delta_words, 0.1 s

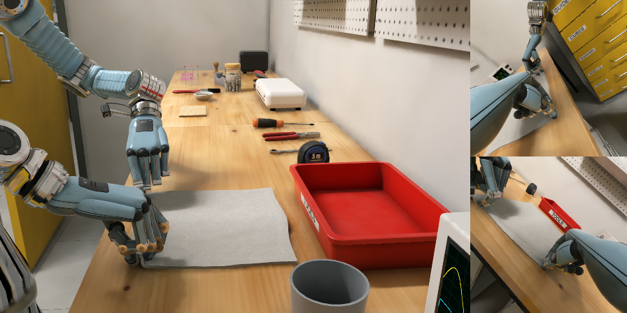R -153 347 560, 0 100 0, 94 0 33, 0, tips 18 81 126, 17 105 127, 7 69 82, -9 63 72, -20 61 63. L -193 346 789, 0 100 0, -16 0 99, 0, tips 17 -70 128, 17 -105 127, 6 -67 82, -9 -63 72, -20 -60 63. Camera 1215, 0 33 95, 100 1 0

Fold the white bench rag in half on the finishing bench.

R down 3 tipaway 0t498504498i499501500m500500500r500500500l501500500 L down 3 away 1 tipaway 0 open 1t500486496i501508498m501499498r500500498l501500498
